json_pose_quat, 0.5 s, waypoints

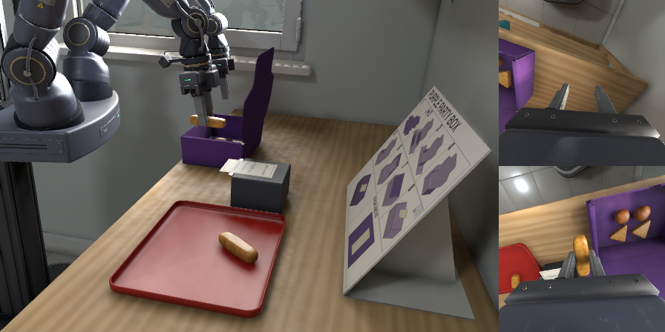R 457 -200 142, 18 -3 -98, 37 93 4, 26. L 498 219 109, 17 -1 -99, 1 100 0, 50. Base. Camera 509 -1215 437, 5 92 -38, 100 -4 5
{"right": {"position": [0.457, -0.200, 0.142], "rotation": [0.089, 0.188, 0.978, 0.003], "gripper": 0.026}, "left": {"position": [0.498, 0.219, 0.109], "rotation": [0.086, 0.005, 0.996, -0.002], "gripper": 0.050}, "base": [0.000, 0.000, 0.000]}

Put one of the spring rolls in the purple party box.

{"right": {"position": [0.493, -0.052, 0.142], "rotation": [0.088, 0.186, 0.979, 0.004], "gripper": 0.023}, "left": {"position": [0.499, 0.219, 0.109], "rotation": [0.086, 0.005, 0.996, -0.003]}}
